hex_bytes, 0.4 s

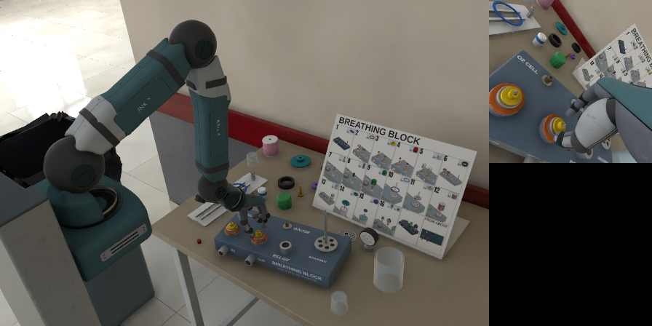R -69 901 1052, 12 99 -11, 68 0 73, 18, tips 15 24 124, 15 69 125, 6 44 74. Base. Camera 996, -6 54 84, 99 12 0

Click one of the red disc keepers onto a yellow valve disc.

8AA7BE6547E07ED75DD19800800800800800800800800800800800800
